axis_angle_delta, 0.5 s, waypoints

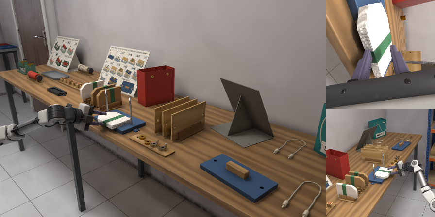R 717 -147 55, 89 -25 -38, 37 -11 92, 37. Base. Camera -130 -950 550, 81 46 -37, 49 -87 -1

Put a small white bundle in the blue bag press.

position: 3.7 -1.0 -0.1; rotation: -0.49 0.87 0.00 0.5
base: 0.0 0.0 0.0
